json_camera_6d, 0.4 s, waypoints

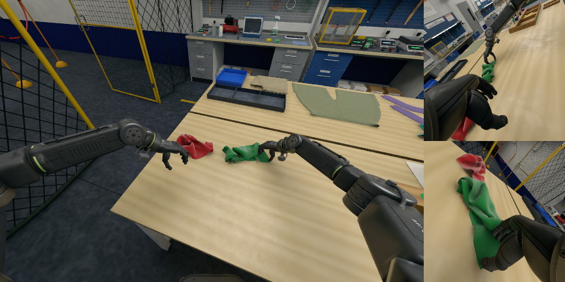R 270 77 795, -4 68 74, -62 -59 51, 45, tips 12 9 104, 17 67 105, 3 66 105, -11 67 102, -23 68 92. L -127 87 573, 9 80 59, -87 35 -34, 44, tips 12 -11 104, 17 -68 105, 4 -67 105, -11 -68 102, -23 -69 92. Base. Head 0 45. Camera 635, 0 -70 -71
{"right": {"position": [0.270, 0.077, 0.795], "rotation": [-0.783, 0.438, -0.442, -0.621, -0.593, 0.513], "gripper": 0.045, "thumb": [0.012, 0.009, 0.104], "index": [0.017, 0.067, 0.105], "middle": [0.003, 0.066, 0.105], "ring": [-0.011, 0.067, 0.102], "little": [-0.023, 0.068, 0.092]}, "left": {"position": [-0.127, 0.087, 0.573], "rotation": [0.480, 0.488, -0.728, -0.873, 0.349, -0.342], "gripper": 0.044, "thumb": [0.012, -0.011, 0.104], "index": [0.017, -0.068, 0.105], "middle": [0.004, -0.067, 0.105], "ring": [-0.011, -0.068, 0.102], "little": [-0.023, -0.069, 0.092]}, "base": [0.000, 0.000, 0.000], "head": [-0.001, 0.786]}

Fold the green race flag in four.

{"right": {"position": [0.267, 0.075, 0.799], "rotation": [-0.783, 0.438, -0.442, -0.621, -0.592, 0.513], "gripper": 0.042, "thumb": [0.012, 0.012, 0.105], "index": [0.018, 0.067, 0.105], "middle": [0.003, 0.066, 0.104], "ring": [-0.011, 0.067, 0.102], "little": [-0.023, 0.069, 0.092]}, "left": {"position": [-0.127, 0.087, 0.574], "rotation": [0.480, 0.489, -0.728, -0.873, 0.349, -0.342], "gripper": 0.044, "thumb": [0.013, -0.011, 0.104], "index": [0.017, -0.068, 0.105], "middle": [0.004, -0.067, 0.105], "ring": [-0.011, -0.068, 0.102], "little": [-0.023, -0.069, 0.092]}, "base": [0.000, 0.000, 0.000], "head": [0.000, 0.785]}
